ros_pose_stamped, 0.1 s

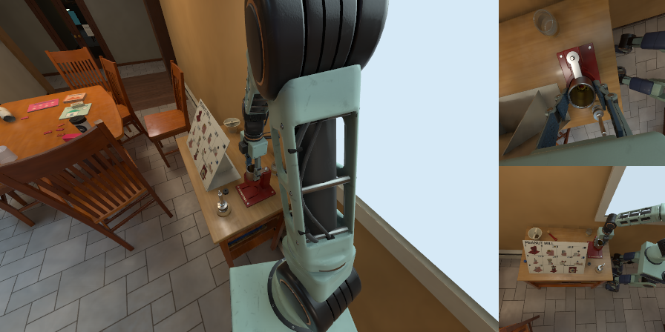R 448 50 166, 0 0 -100, -94 -35 0, 55. Base. Head -8 48. Camera -2 124 699, 66 -9 -74, -13 -99 0
pose: {position: {x: 0.4477, y: 0.0501, z: 0.1660}, orientation: {x: -0.820, y: 0.572, z: 0.001, w: 0.001}}
gripper: {position: 0.0549}
base: {forward: 0.0000, left: 0.0000, turn_left: 0.000}
head: {pan: -0.134, tilt: 0.835}

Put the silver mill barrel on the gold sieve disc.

pose: {position: {x: 0.4480, y: 0.0511, z: 0.1661}, orientation: {x: -0.821, y: 0.572, z: 0.000, w: 0.001}}
gripper: {position: 0.0662}
